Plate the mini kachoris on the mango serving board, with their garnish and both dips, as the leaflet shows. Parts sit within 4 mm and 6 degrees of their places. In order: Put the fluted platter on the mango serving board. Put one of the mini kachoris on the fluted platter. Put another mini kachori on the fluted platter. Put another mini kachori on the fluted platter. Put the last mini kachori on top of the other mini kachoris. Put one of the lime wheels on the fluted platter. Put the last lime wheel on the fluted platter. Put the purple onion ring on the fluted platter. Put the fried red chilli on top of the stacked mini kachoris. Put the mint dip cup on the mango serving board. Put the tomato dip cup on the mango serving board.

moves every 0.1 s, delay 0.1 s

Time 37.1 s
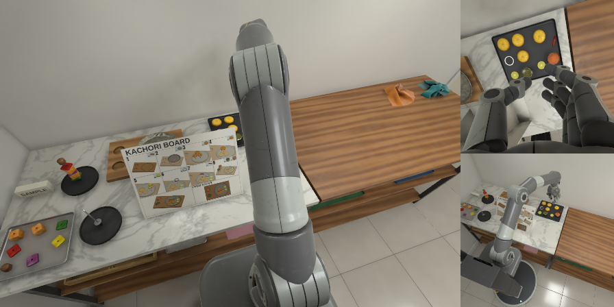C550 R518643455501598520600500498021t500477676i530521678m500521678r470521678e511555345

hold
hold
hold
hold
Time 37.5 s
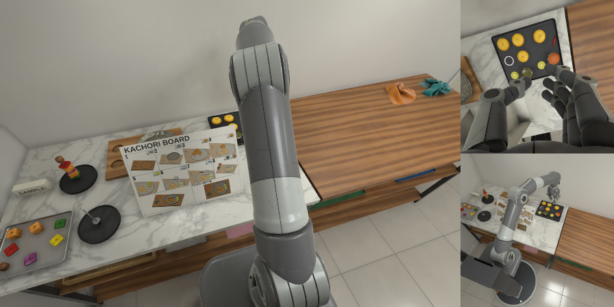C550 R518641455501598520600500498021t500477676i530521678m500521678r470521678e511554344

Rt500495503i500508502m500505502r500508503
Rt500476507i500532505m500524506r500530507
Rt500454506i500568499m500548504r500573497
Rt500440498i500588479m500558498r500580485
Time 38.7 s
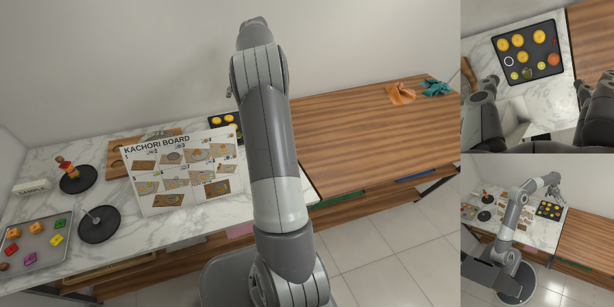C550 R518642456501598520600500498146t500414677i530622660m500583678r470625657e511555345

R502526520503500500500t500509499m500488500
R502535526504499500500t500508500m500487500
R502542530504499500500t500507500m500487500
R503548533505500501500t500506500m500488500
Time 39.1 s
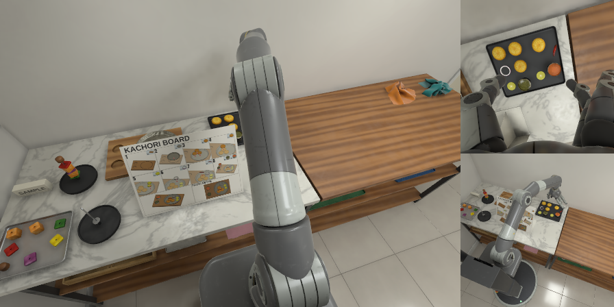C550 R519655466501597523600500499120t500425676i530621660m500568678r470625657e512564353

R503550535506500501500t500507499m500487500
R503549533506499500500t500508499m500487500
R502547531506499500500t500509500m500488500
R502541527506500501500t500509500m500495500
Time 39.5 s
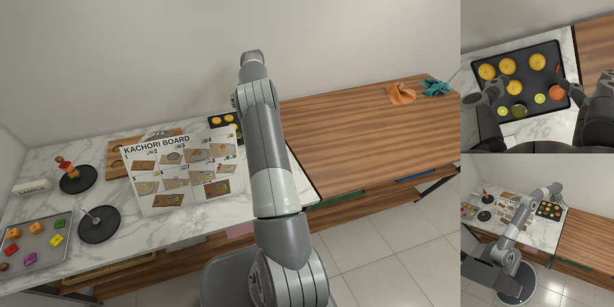C550 R520676480500596529600500499096t500433676i530621660m500552678r470625657e514584363

R502535522505500501500t500510500m500495500
R501526515t500510500m500495500
R501519508502500500500t500510500
R500511504502500500500t500510500
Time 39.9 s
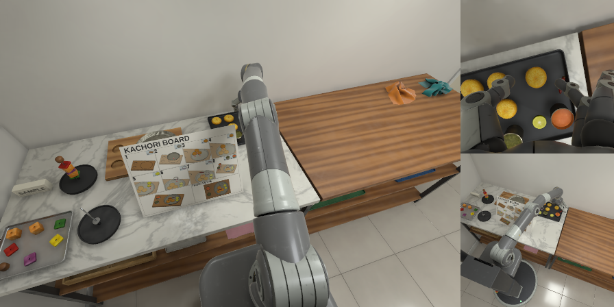C550 R521691488499594533600501499079t500444676i530621660m500546678r470625657e518602369

R500505502t500501500m500497500
R500502501t500509499i500501499m500483497r500498502
Rt500504500i500503497m500501500r500500499
Rt500504500i500505496m500505501
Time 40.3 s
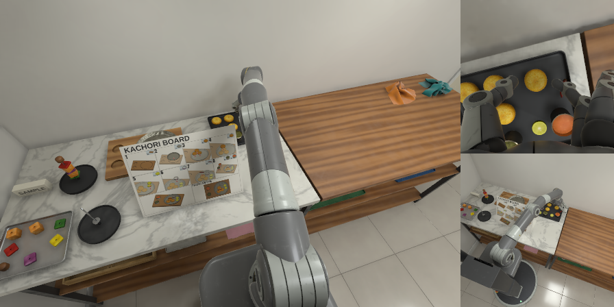C550 R521693489499594534600501499061t500452676i530620661m500536677r470624658e518605370

Rr500502498
Ri500504496r500503497
R499504499i500501499m500501500r500503497
R499509499r500505496
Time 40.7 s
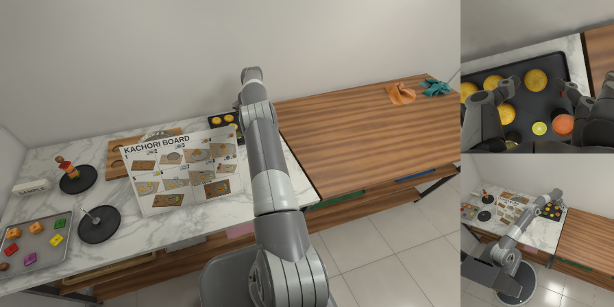C550 R521693489499594534600501499067t500454676i530625657m500544678r470621660e518605370

R499513500
R499513500
R500511500r500503497
R500508500
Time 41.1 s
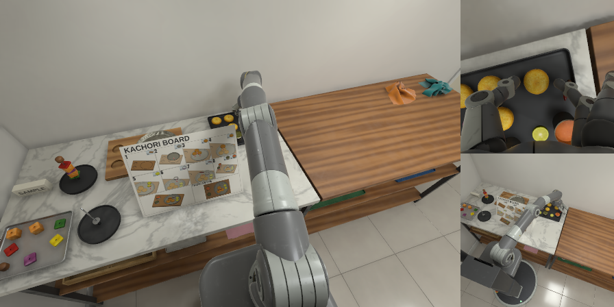C550 R520698489499594534600501499067t500454676i530625657m500544678r470624658e518607370

R500505500
hold
hold
Rt500505500m500495500r500502498
hold
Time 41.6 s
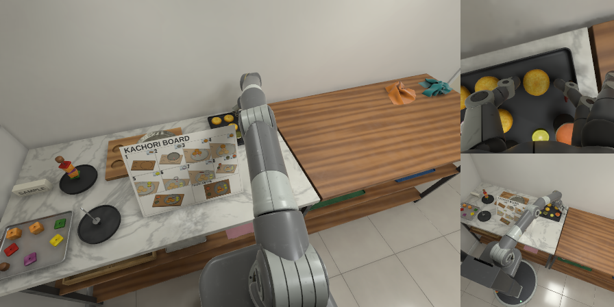C550 R520700489500594534600500499067t500454676i530625657m500544678r470622659e518609370

Rt500505500
Rt500505500m500495500r500503497
Rt500505500m500495500
Rt500505500m500495500
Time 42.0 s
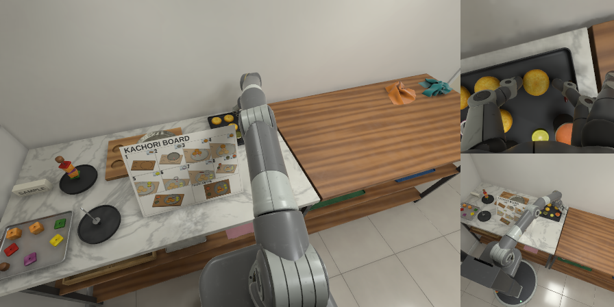C550 R520700489500594534600500499057t500459676i530625657m500540678r470621660e518609370

Rt500505500m500495500
Rt500505500m500495500
Rt500505500m500495500
Rt500502499i500499501m500496499r500503497
Rt500504499i500495504m500491498r500501499
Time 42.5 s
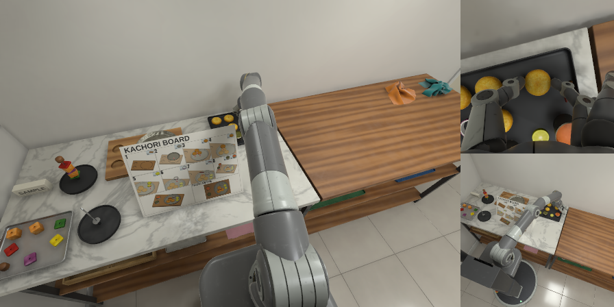C550 R520700489500594534600501499050t500464676i530625657m500537678r470621660e518609370

Rt500507498i500493506m500487497r500496503
Ri500493506r500493505
Rt500508498i500492506r500493505
Ri500492506r500496503
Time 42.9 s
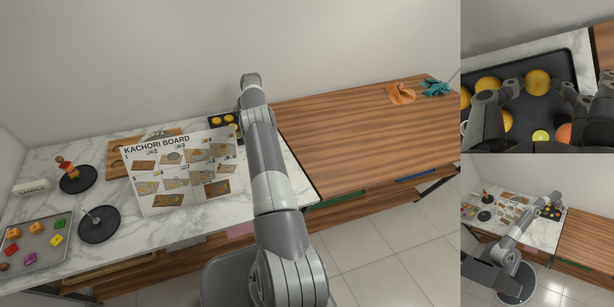C550 R520700489499594534600501499048t500464676i530618663m500535678r470611668e518609370

R500500499i500492506
R500493500i500492505r500499500
R499483500i500492505
R497472498
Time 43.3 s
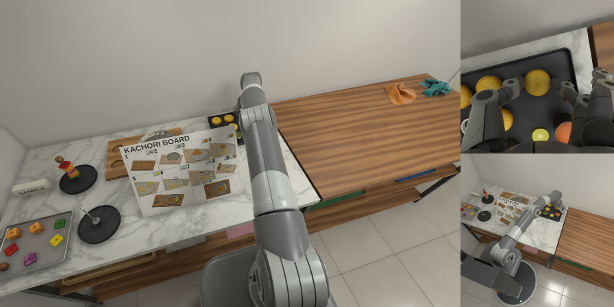C550 R520698489499594534600501499048t500464676i530607670m500535678r470607671e518608370

R491468494500501500500i500494503
R477472486500502500500
R463479478500502499500i500496502
R453486471499503499500i500495502
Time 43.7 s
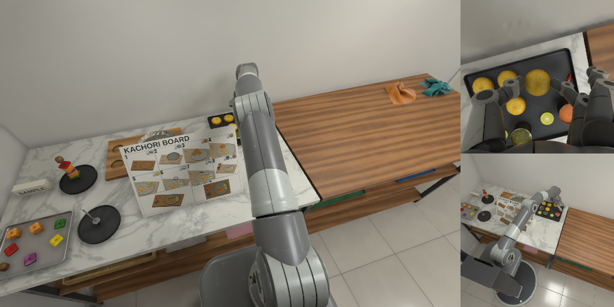C550 R513686485500594535600501498048t500464676i530600674m500535678r470602674e513595367

R450493469499504500500
R449499468500504500500
R449501468500503499500i500498501
R447501468499503500500
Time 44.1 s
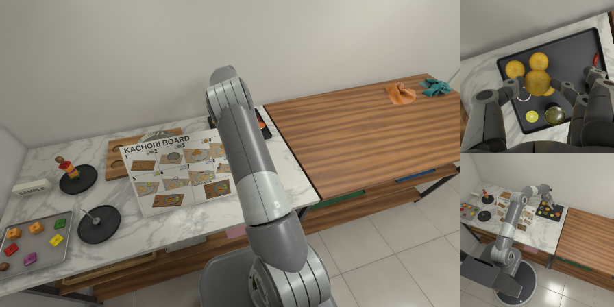C550 R491683471502594535600501492048t500464676i530596676m500535678r470602674e497580358

R448501469499504500500
R449501469499504499500
R448501468499504499500
R448501468500504500500
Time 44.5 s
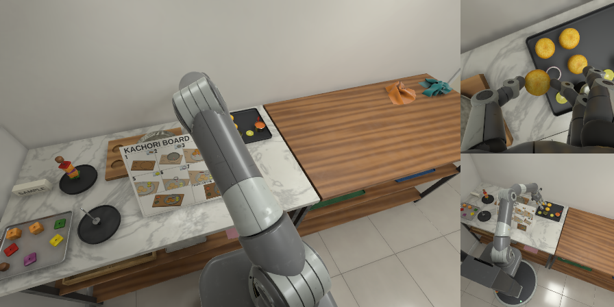C550 R468684457504594534599501487048t500464676i530595676m500535678r470602674e482575347

R448502468500504500500
R448501469499504500500
R448502469499504500500
R449502469500503500500
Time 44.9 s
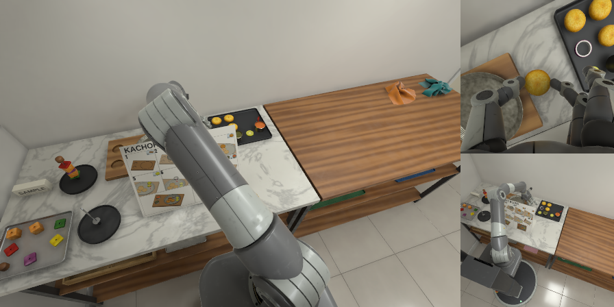C550 R445684443506594534598501480048t500464676i530595676m500535678r470602674e467574336

R450501469500503499500e477506478
R451502470500503499500e478509480
R455504473500503500500
R463505477
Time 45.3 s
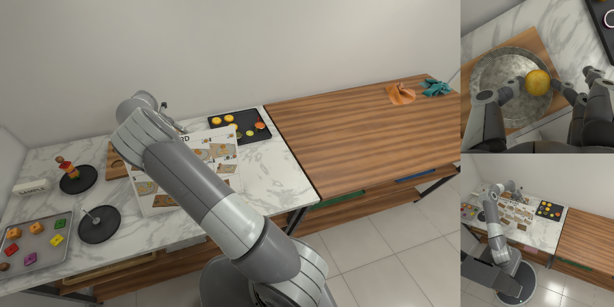C550 R423686429508594533597500475048t500464676i530595676m500535678r470602674e456578326

R471505482500501500500
R482508489
R491509495
R498507499
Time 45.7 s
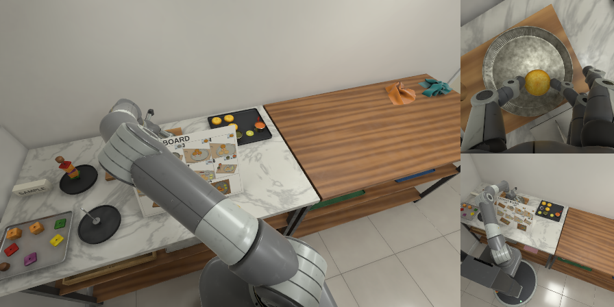C550 R412689422509594533596500474048t500464676i530595676m500535678r470602674e450583321

R500503500
hold
hold
hold
R501506500
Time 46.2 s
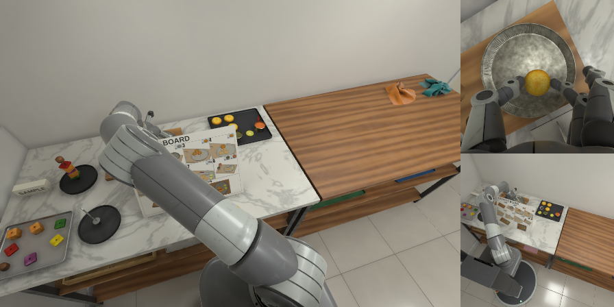C550 R411690422509594533597500474048t500464676i530595676m500535678r470602674e450584321

R501512499
R501512499
R500508499
R500505500
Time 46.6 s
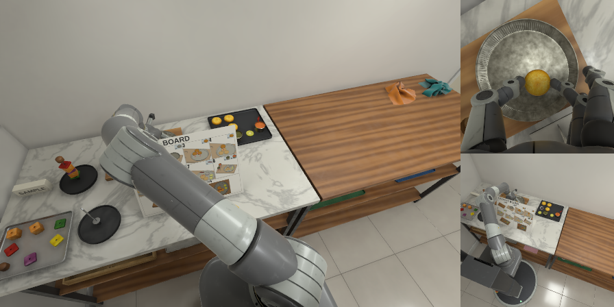C550 R412694422509594533597500474048t500464676i530595676m500535678r470602674e449586321

hold
hold
Rt500505499i500504498m500493499r500508495
Ri500508496r500510493
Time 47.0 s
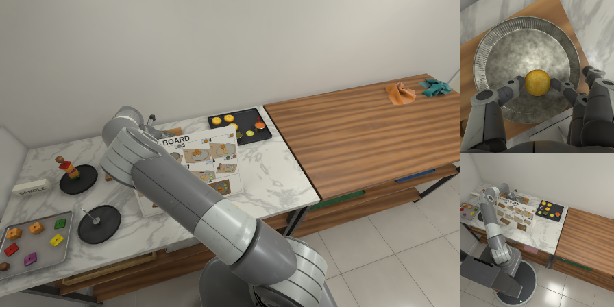C550 R411695422509594533597500474048t500464676i530595676m500535678r470602674e449586322

Ri500509495r500510493
Rt500504499i500505497m500494499r500506496
Rt500501500i500498501m500498500r500501500
Rt500499500i500494503m500501500r500497502
